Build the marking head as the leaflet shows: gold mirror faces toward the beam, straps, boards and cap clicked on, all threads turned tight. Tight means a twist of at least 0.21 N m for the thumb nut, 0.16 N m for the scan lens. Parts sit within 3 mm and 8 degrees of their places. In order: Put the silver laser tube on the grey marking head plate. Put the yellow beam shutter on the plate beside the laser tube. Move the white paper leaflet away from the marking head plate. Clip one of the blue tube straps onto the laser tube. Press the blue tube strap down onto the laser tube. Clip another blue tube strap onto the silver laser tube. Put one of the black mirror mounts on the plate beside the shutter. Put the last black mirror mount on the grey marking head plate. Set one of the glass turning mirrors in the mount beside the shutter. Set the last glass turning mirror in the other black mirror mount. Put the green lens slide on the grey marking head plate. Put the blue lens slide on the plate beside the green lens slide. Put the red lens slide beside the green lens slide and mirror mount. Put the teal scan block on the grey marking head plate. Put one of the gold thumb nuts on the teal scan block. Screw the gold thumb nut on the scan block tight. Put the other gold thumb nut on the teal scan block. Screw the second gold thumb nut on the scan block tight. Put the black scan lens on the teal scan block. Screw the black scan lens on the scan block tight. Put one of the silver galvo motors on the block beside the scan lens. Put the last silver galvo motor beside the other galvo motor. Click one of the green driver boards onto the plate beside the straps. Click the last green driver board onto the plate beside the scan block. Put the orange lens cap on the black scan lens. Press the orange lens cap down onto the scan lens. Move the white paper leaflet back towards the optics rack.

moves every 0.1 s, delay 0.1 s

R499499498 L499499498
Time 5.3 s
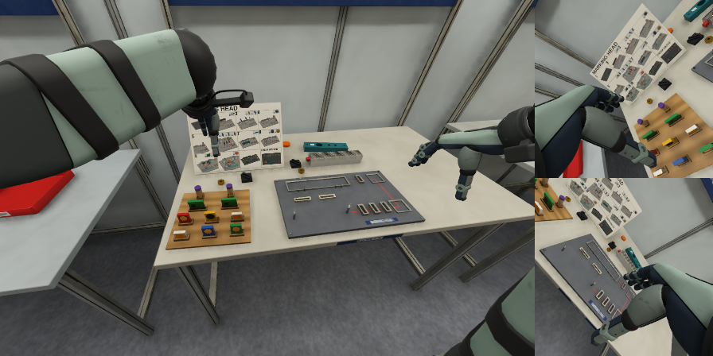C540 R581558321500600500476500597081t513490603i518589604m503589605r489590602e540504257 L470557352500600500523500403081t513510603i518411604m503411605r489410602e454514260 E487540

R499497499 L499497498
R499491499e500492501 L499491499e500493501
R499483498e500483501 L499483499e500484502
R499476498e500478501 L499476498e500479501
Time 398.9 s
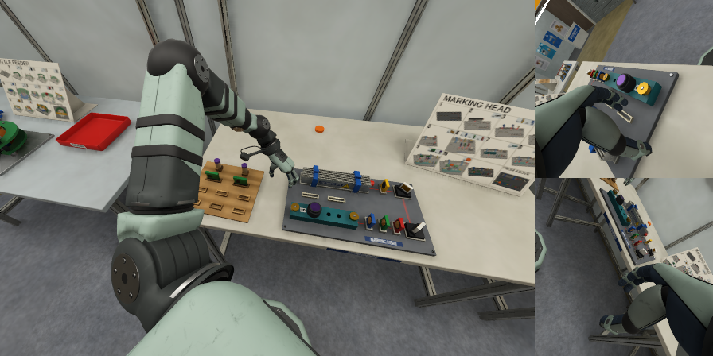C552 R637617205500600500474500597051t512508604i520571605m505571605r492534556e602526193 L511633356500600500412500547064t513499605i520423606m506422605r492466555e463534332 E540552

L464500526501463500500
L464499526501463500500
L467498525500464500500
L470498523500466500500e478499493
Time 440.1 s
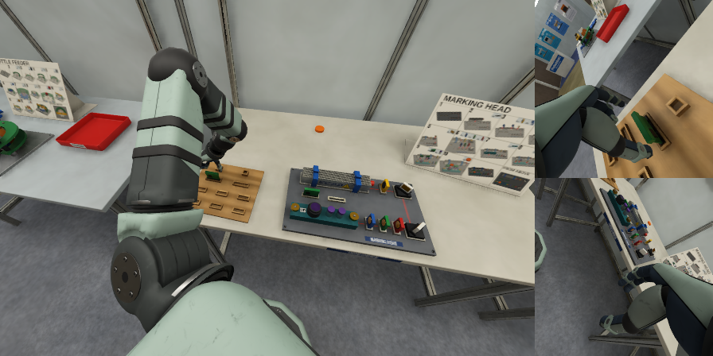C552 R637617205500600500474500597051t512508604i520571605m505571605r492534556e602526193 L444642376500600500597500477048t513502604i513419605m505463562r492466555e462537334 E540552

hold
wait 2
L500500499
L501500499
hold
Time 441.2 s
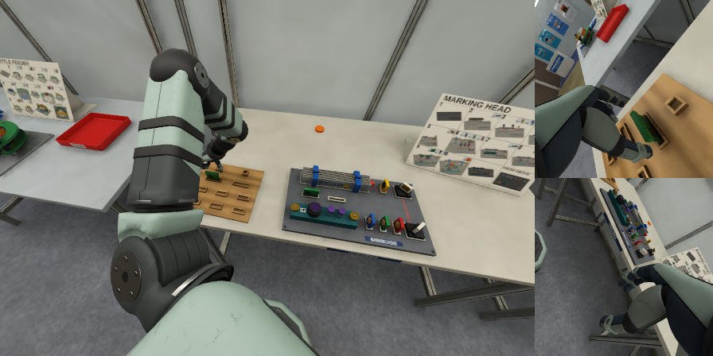C552 R637617205500600500474500597051t512508604i520571605m505571605r492534556e602526194 L445643376500600500597500477048t513502604i513419605m505463562r492466555e463538335 E540552

L498514500
L498508499
L499502499
hold
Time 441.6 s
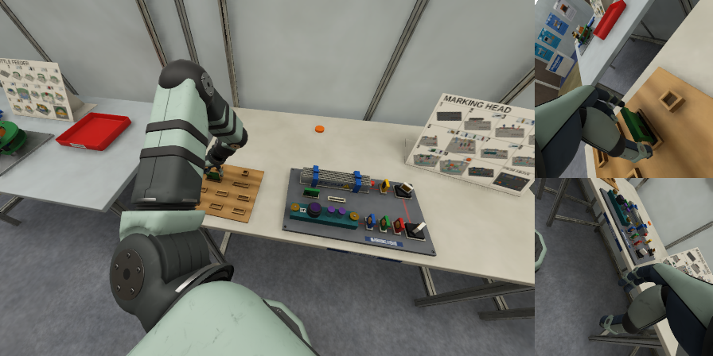C552 R637617205500600500474500597051t512508604i520571605m505571605r492534556e602526193 L444649375500600500597500477048t513502604i513419605m505463562r492466555e464543336 E540552

hold
Lt500496501i500501500
Lt500493501i500504500
Lt500494500i500504500
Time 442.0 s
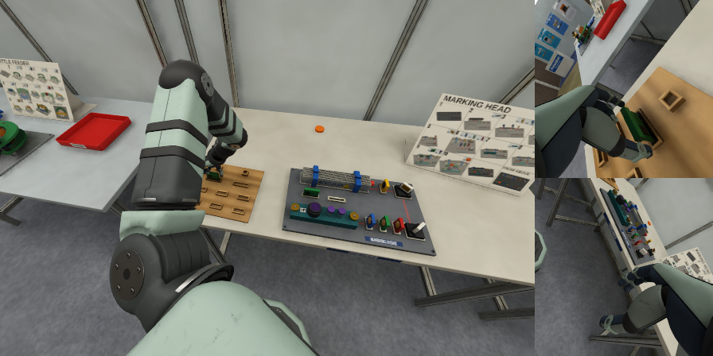C552 R637617205500600500474500597051t512508604i520571605m505571605r492534556e602526194 L444649375500600500597500477047t513501604i513420606m505463562r492466555e464543337 E540552

Li500504500
Lt500497500i500504500
Lt500497500i500504500
Lt500496500i500504500
Li500504500
Lt500499500i500503500
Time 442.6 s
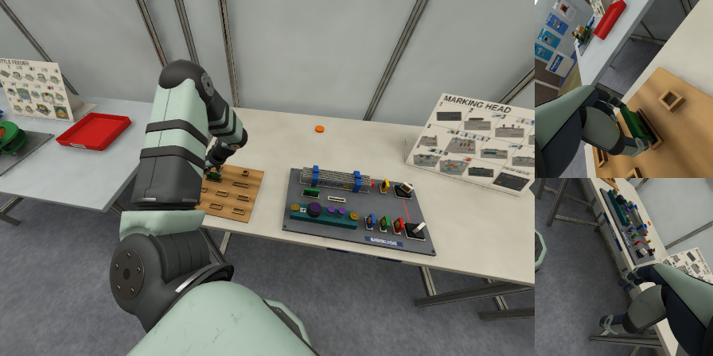C552 R637617205500600500474500597051t512508604i520571605m505571605r492534556e602526193 L444649375500600500597500477035t513493605i513427605m505463562r492466555e464543337 E540552

Lt500493500i500508500m500500498r500500498
Lt501487499i501514499m500500497
Lt501486499r500500497
Lt501484499i501515499m500500497
Lr500500498
L499499499m500500497r500500498
L499495499r500500498
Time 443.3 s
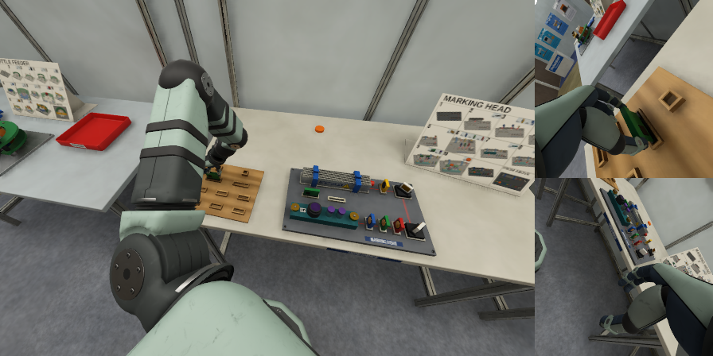C552 R637617205500600500474500597051t512508604i520571605m505571605r492534556e602526193 L444649375500600500597500477034t513492605i513429605m505463558r492466552e464543337 E540552

L499489499
L499481500m500500498r500500498
L498477500
L499478499
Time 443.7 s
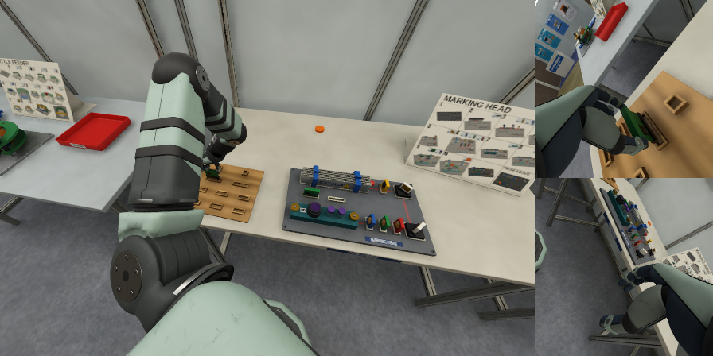C552 R637617205500600500474500597051t512508604i520571605m505571605r492534556e602526193 L444643375500600500597500477033t513492605i513429605m505463555r492466549e463539335 E540552

L499484499m500499498r500499499
L499491499
hold
Lr500499499
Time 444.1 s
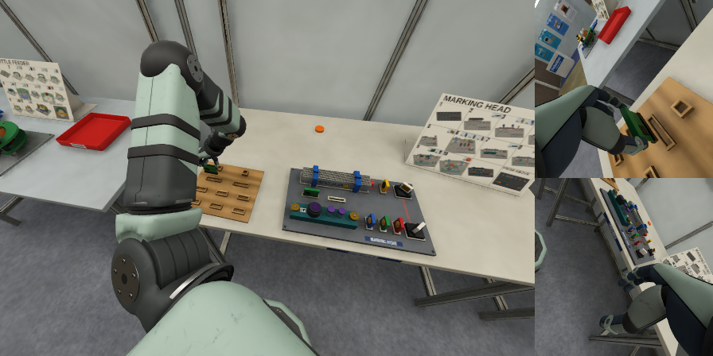C552 R637617205500600500474500597051t512508604i520571605m505571605r492534556e602526194 L444638375500600500597500477034t513492605i513429605m505462553r492465548e462535333 E540552

hold
B501501499
B506505494
B516512484
B528520473
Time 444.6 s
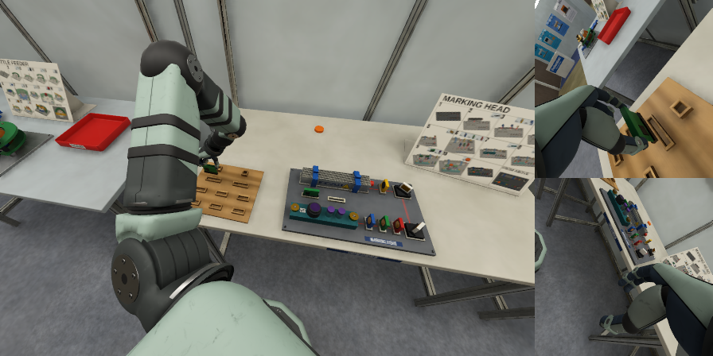C551 R637617206500600500474500597051t512508604i520571605m505571605r492534556e602527194 L444637376500600500597500477034t513492605i513429605m505462553r492465547e462535333 E540552

B538527463
B546533456
B550535453
B550535453
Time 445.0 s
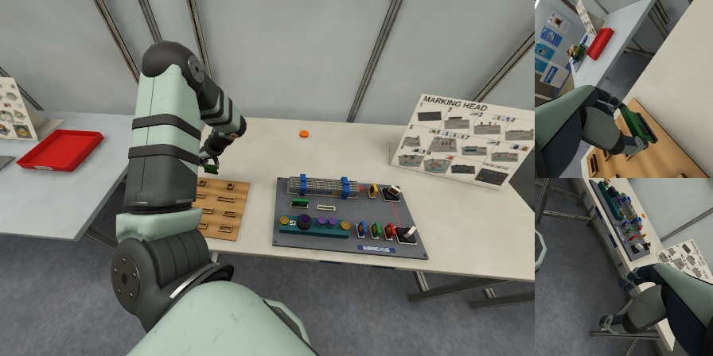C551 R637617206500600500474500597051t512508604i520571605m505571605r492534556e602526195 L444638376500600500597500477034t513492605i513429605m505462553r492465547e462535333 E540552

B546533455
B541529460
B532522469
B520514481
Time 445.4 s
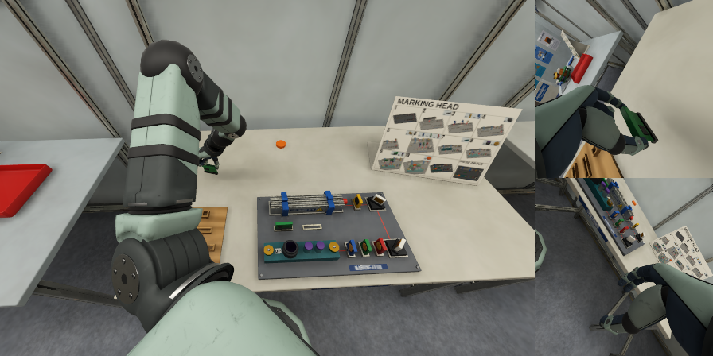C552 R637617205500600500474500597051t512508604i520571605m505571605r492534556e602526192 L444638375500600500597500477034t513492605i513429605m505462553r492465547e462534331 E540552

B508506492
hold
hold
hold
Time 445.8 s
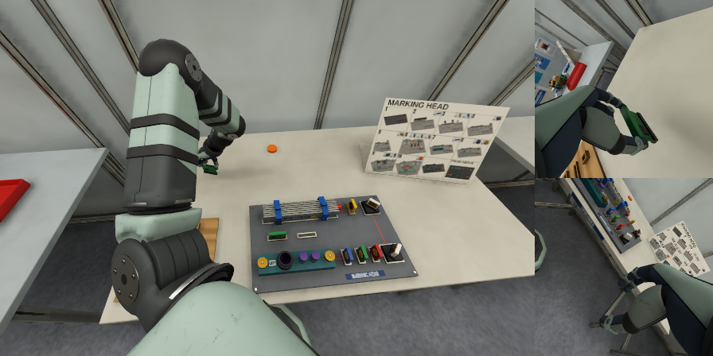C552 R636617204500600500474500597051t512508604i520571605m505571605r492534556e602526192 L444638374500600500597500477034t513492605i513429605m505462553r492465547e461534331 E540552

hold
hold
hold
hold
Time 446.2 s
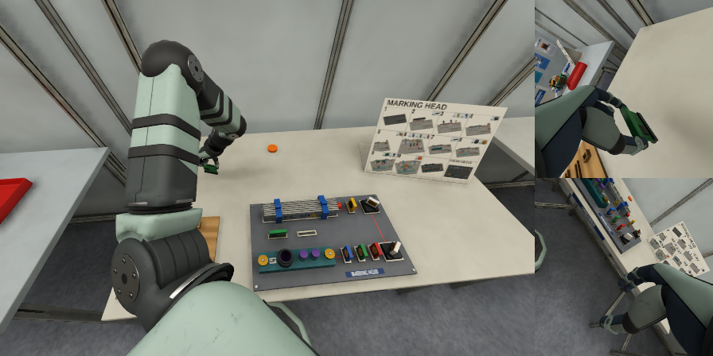C552 R637617205500600500474500597051t512508604i520571605m505571605r492534556e602526193 L444638375500600500597500477034t513492605i513429605m505462553r492465547e462535332 E540552

hold
hold
hold
L502490499
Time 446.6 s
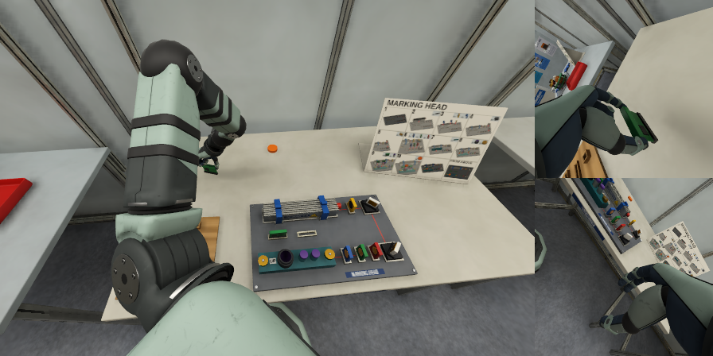C551 R637617205500600500474500597051t512508604i520571605m505571605r492534556e602526194 L444638375500600500597500477034t513492605i513429605m505462553r492465547e462534333 E540552

L506479496500499500500
L519472486500498500500
L533473476500496499500
L543481470500495500500
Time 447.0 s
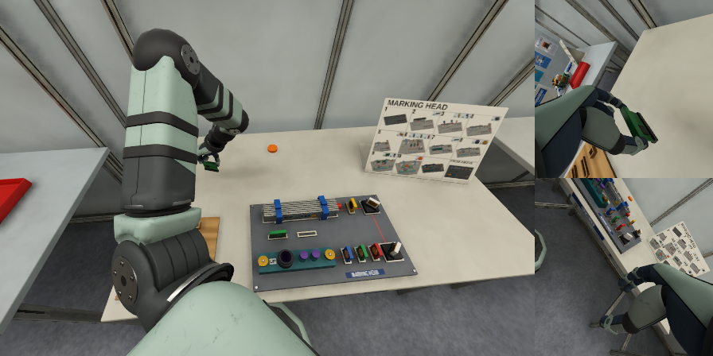C552 R637617205500600500474500597051t512508604i520571605m505571605r492534556e602526193 L448631373500600500598500479034t513492605i513429605m505462553r492465547e463529328 E540552

L548491467500495500500
L550499466500495500500
L551502466500494499500
L550502466500494499500
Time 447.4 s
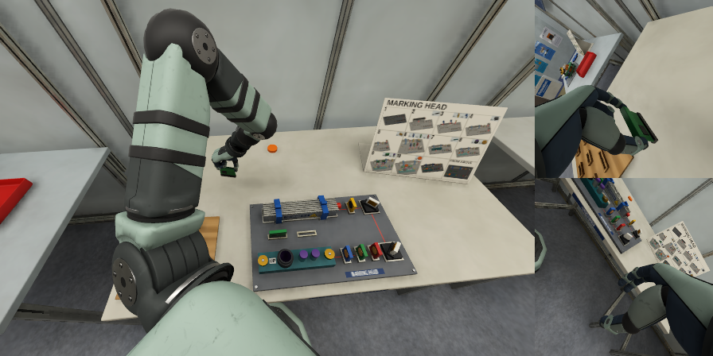C551 R637617205500600500474500597051t512508604i520571605m505571605r492534556e602526194 L468626360500600501599500486034t513492605i513429605m505462553r492465547e473524324 E540552

L549500465500494499500
L549500464500494499500
L549500464500495499500
L550499465499495499500
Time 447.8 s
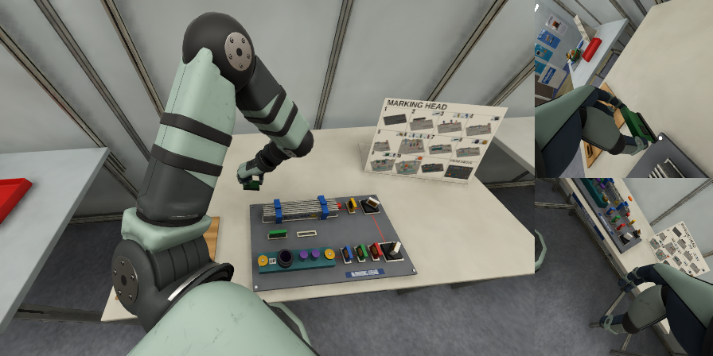C552 R637617205500600500474500597051t512508604i520571605m505571605r492534556e602526194 L489626345501600502600499495034t513492605i513429605m505462553r492465547e486524320 E540552

L551497465499494499500
L551498464500494499500
L550501464500494499500
L548508467500495499500
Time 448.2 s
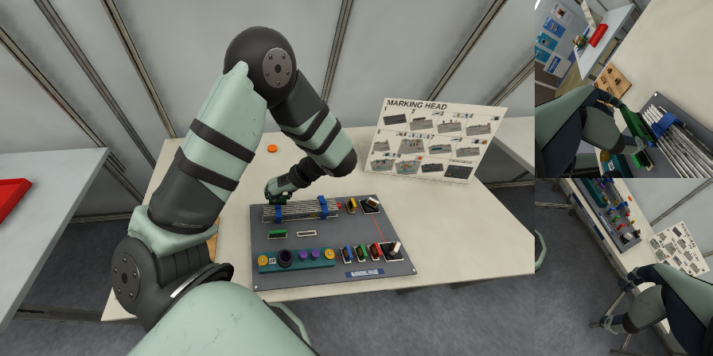C552 R637617205500600500474500597051t512508604i520571605m505571605r492534556e602526194 L512626330501600502600499503034t513492605i513429605m505462553r492465547e499527314 E540552

L545516470500495499500
L534526477500496499500
L522533485500497499500
L510530492
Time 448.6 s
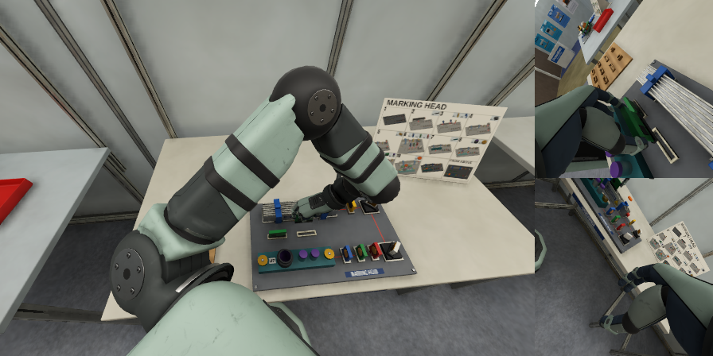C551 R636617206500600500474500597051t512508604i520571605m505571605r492534556e601526194 L530632318502600502599498510034t513492605i513429605m505462553r492465547e513536309 E540552

L503522497
L499512499
hold
hold
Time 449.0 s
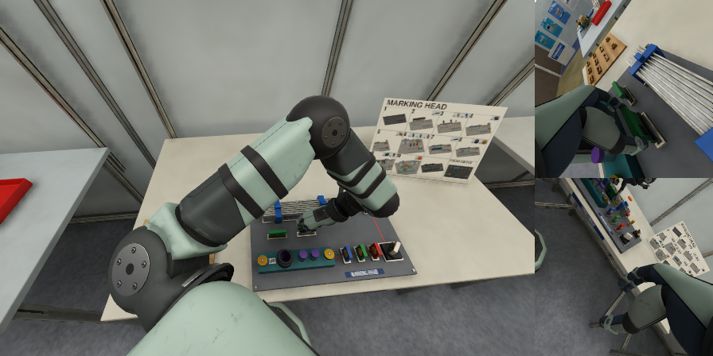C552 R636617205500600500474500597051t512508604i520571605m505571605r492534556e601526194 L534642315502600502599498511034t513492605i513429605m505462553r492465547e518544309 E540552

hold
hold
hold
L498499501
L497499501
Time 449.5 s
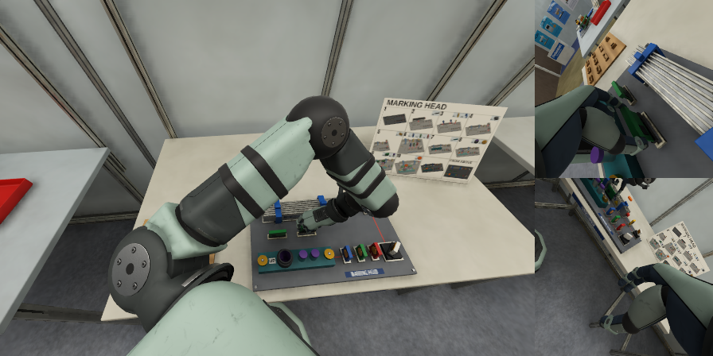C551 R636617206500600500474500597051t512508604i520571605m505571605r492534556e601526194 L534642315502600502599498511034t513492605i513429605m505462553r492465547e518544309 E540552

hold
hold
hold
L500500499499500500500
L500502498
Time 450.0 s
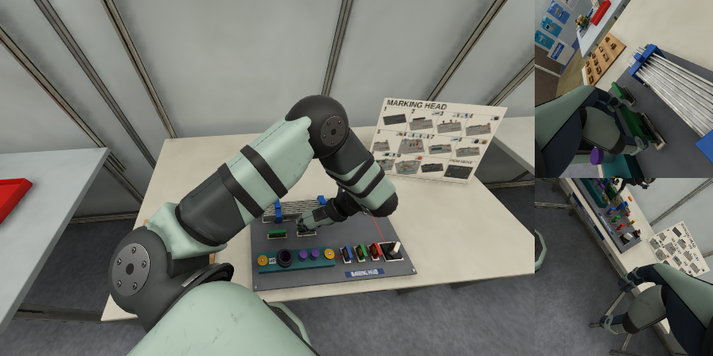C551 R636617206500600500474500597051t512508604i520571605m505571605r492534556e601526194 L533642316502600502599498511034t513492605i513429605m505462553r492465547e517544309 E540552

L500506499
L499509500500501500500
L499511501
L499511501
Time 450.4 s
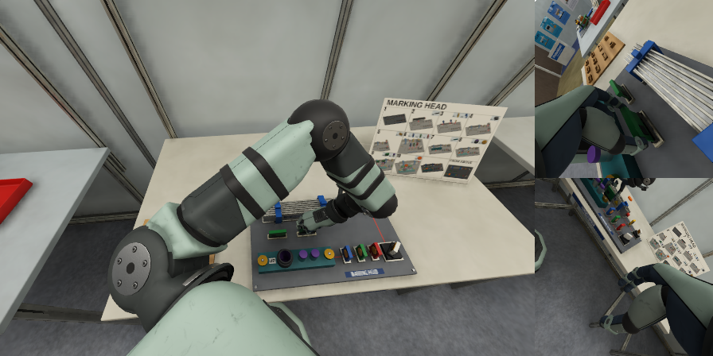C551 R636617206500600500474500597051t512508604i520571605m505571605r492534556e601526194 L534645315502600501599498511034t513492605i513429605m505462553r492465547e519546309 E540552

L499507500
Lt500487499i501517499r500499499
hold
hold
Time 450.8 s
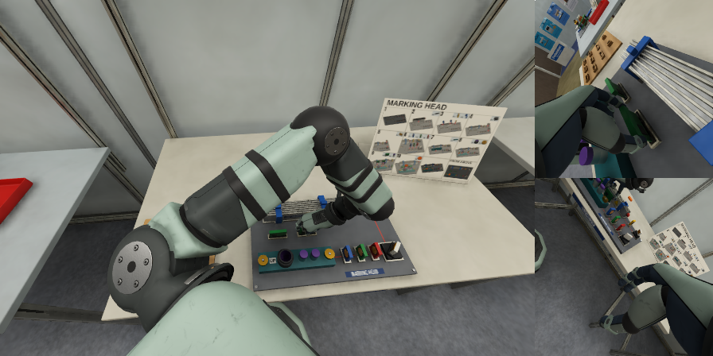C551 R637617206500600500474500597051t512508604i520571605m505571605r492534556e602526194 L534648316502600501599498510032t512489605i513427605m505462553r492464547e520548310 E540552

L500502500t501485497i502522497r500500501
L500504500t502473494i504533493m500500501
L500506500t503467491i504538490
L501507500t503466491
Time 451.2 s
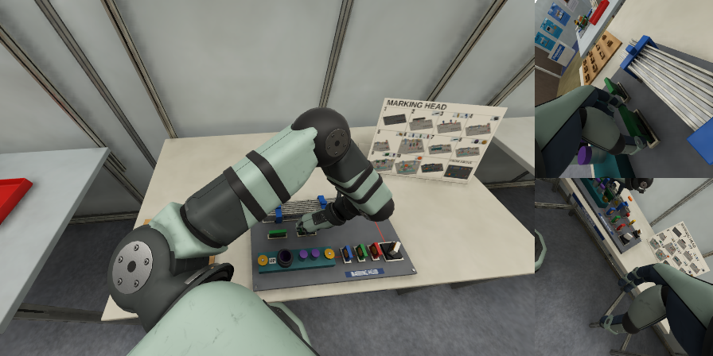C551 R637617206500600500474500597051t512508604i520571605m505571605r492534556e602526194 L534648316501600501599498510033t512490605i513428605m505462553r492464547e520549310 E540552

Lm500500499
Lr500500499
L500502500
L500500500
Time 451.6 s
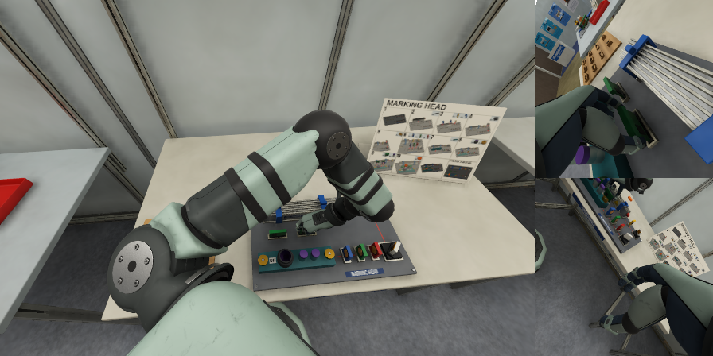C551 R637617206500600500474500597051t512508604i520571605m505571605r492534556e602526194 L534649316501600502599499510032t511490605i510428605m505462553r492464547e521549309 E540552

L500500500
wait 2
L500500500t501482497i503519498
L500499500t500499500i500500501
Lt500501500i500499500
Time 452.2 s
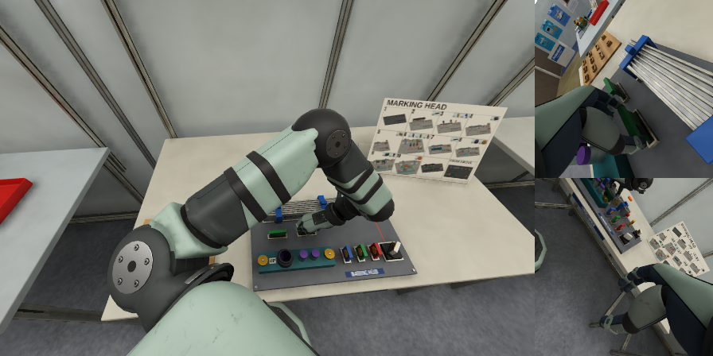C551 R637617206500600500474500597051t512508604i520571605m505571605r492534556e602526194 L534648316501600501599498510033t511490605i511428605m505462553r492464547e520549309 E540552

L500498500
Lt500501500i500501500
Lt500501500i500501500
L498499499t500505500i500498500
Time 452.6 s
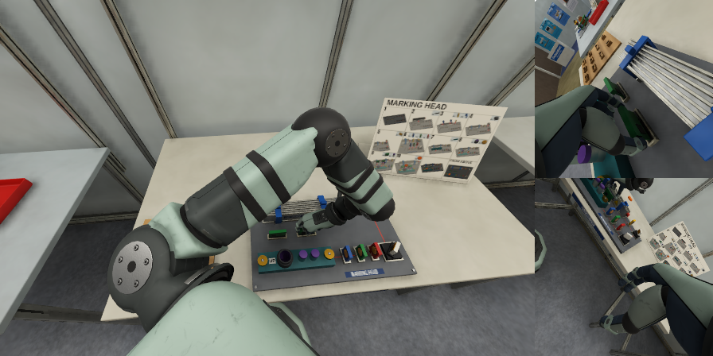C551 R636617206500600500474500597051t512508604i520571605m505571605r492534556e601526194 L534648316502600501599498510036t511492605i510424605m505462553r492464547e520548309 E540552

Lt501509499i501494500m500501504r500501504
Lt501510500i502490500m500502506r500503505
Li501494500m500501507r500502506
L498498500t501503500i501500500m500500505r500501505
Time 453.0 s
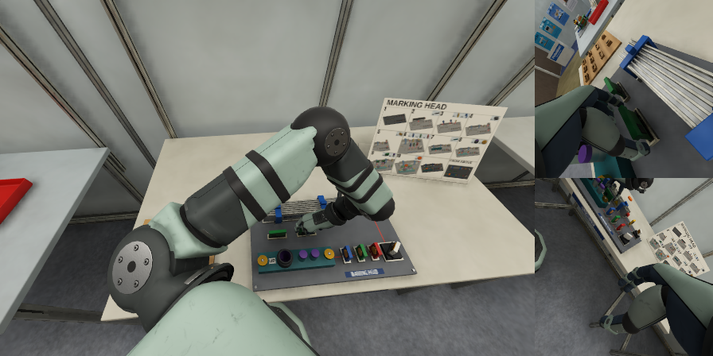C551 R636617206500600500474500597051t512508604i520571605m505571605r492534556e601526194 L534648316502600501599498510047t512500604i511417605m505464556r492465550e520548309 E540552

L498491501t501500500i501504500m500499504
L498484503500501500500r500500502
L495479513500506500500i500502500
L492478526500512500500
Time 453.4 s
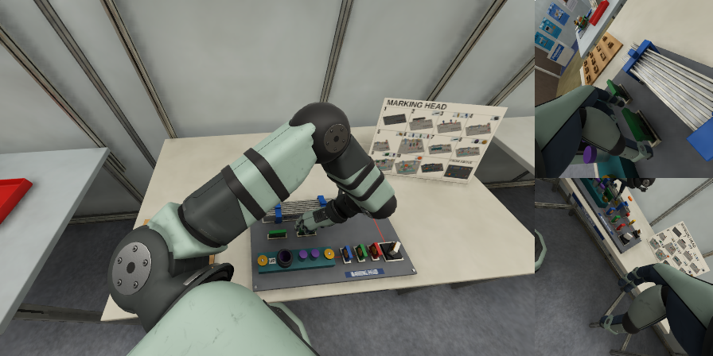C551 R636617205500600500474500597051t512508604i520571605m505571605r492534556e601526194 L534644316502600501599498510049t513502604i513419605m505463562r492466555e519546309 E540552

L489485537500518500500
L486494543500521501500
L485499546500523501500
L485499550500524500500
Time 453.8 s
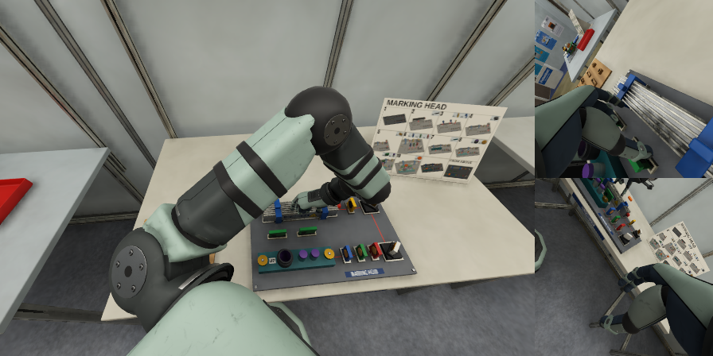C551 R636617206500600500474500597051t512508604i520571605m505571605r492534556e601526194 L530638331502600501599498486048t513502604i512420605m505463562r492466555e517540307 E540552

L483500555500526500500
L481500559500529500500
L481501562500530500500
L483501564501530500500
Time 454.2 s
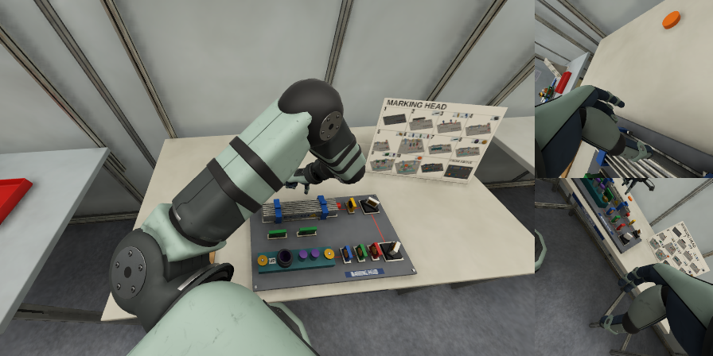C551 R636617206500600500474500597051t512508604i520571605m505571605r492534556e601526194 L524638353501600499587499450048t513502604i512420605m505463562r492466555e513538310 E540552

L483500562501530500500
L483499559500530499500
L483498560500530499500
L483499561501530499500
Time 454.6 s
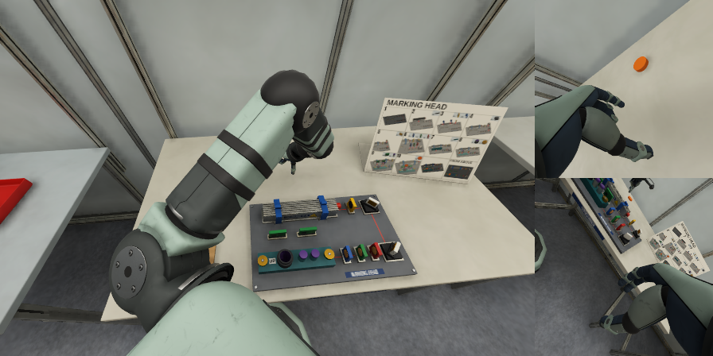C552 R636617205500600500474500597051t512508604i520571605m505571605r492534556e601526194 L517638379500600499557499418048t513502604i512420605m505463562r492466555e506539318 E540552

L483499561501530500500
L483500560501530500500
L485505558500529499500
L486511554500526499500
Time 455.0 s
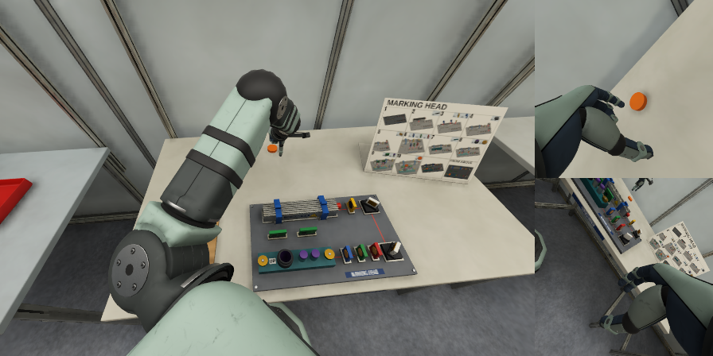C552 R637617205500600500474500597051t512508604i520571605m505571605r492534556e602526193 L511638405499600499517499401048t513502604i512420605m505463562r492466555e495544329 E540552

L487522543501521499500
L490530531501516499500
L494529516501509499500
L497522505
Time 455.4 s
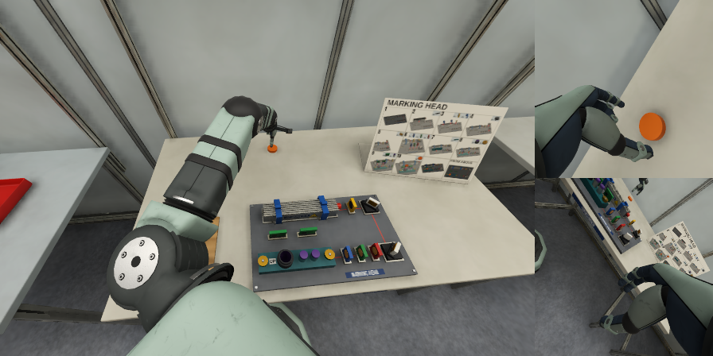C552 R637617205500600500474500597051t512508604i520571605m505571605r492534556e602526193 L506646424499600500485499401048t513502604i512420605m505463562r492466555e485563338 E540552

L500512499
hold
hold
hold
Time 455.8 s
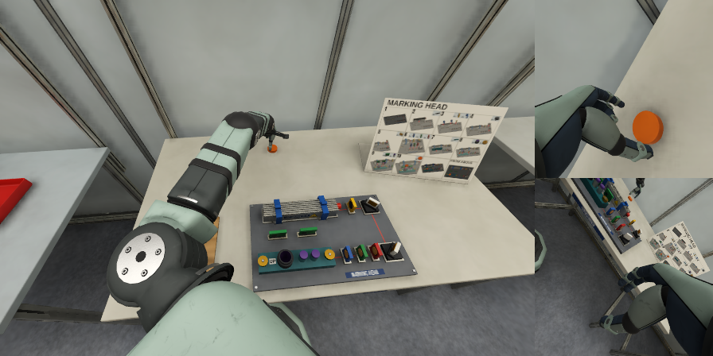C552 R637617205500600500474500597051t512508604i520571605m505571605r492534556e602526193 L505652425500600500482500402048t513502604i512420605m505463562r492466555e484570340 E540552

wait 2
L499499498
L500499498
L500499498
hold
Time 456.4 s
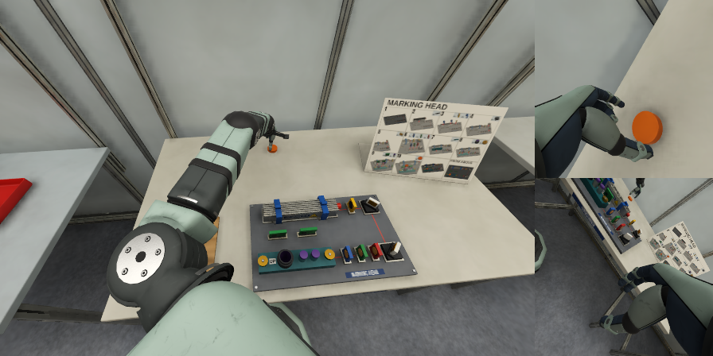C552 R637617205500600500474500597051t512508604i520571605m505571605r492534556e602526193 L506652425500600500483500402048t513502604i512420605m505463562r492466555e484570340 E540552

hold
hold
L499507497t500496500i500504500
L500514495t500495501i500505501
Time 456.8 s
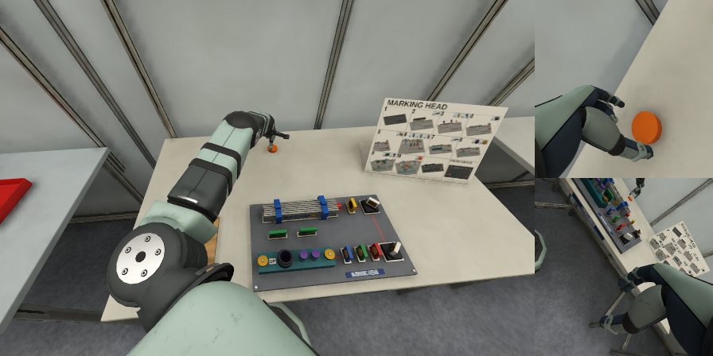C552 R637617205500600500474500597051t512508604i520571605m505571605r492534556e602526193 L506653425500600500483500402048t513502604i512420605m505463562r492466555e484570340 E540552

L500516495t500485501i501515501m500500498r500500499
L499513497t500499500i500501500m500501500r500500501
L499507499t500495500i500505500r500499500
Lt500505499i500493499m500500501r500500501
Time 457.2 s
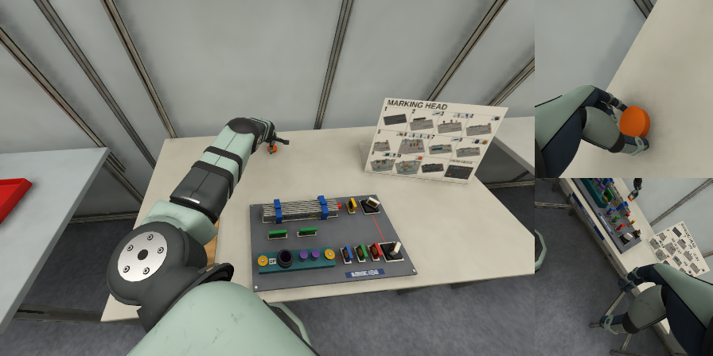C552 R637617205500600500474500597051t512508604i520571605m505571605r492534556e602526193 L506659424500600500483500402035t513494605i513428606m505464562r492466555e485574339 E540552

hold
hold
Lt500498500i500504500
Lt500495500
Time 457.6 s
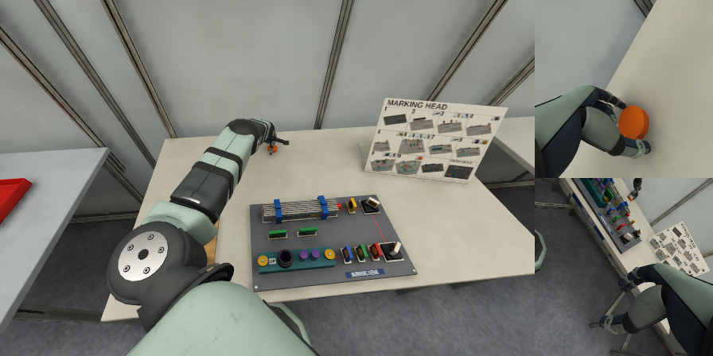C552 R637617205500600500474500597051t512508604i520571605m505571605r492534556e602526193 L506659424500600500483500402041t513497605i513424605m505463562r492466556e485574339 E540552

Li500505500
Lt500496500i500505500
Lt500497500i500505500
Lt500497500i500505500
